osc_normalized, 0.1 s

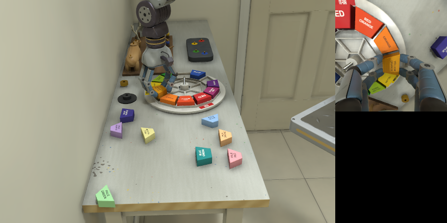R 816 203 47, 0 0 -100, 5 100 0, 33, tips 19 -25 146, 18 25 146, -18 24 146, -18 -24 146. Base. Camera 14 685 550, 71 -45 -54, -56 -83 -5

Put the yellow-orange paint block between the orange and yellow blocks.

[0.000, 0.000, -0.012, 0.000, 0.000, 0.000, 0.71, 0.000, 0.000, 0.000, 0.000, 0.000, 0.000, 0.000, 0.000, 0.000, 0.000, 0.000, 0.000, 0.000, 0.000, 0.000]
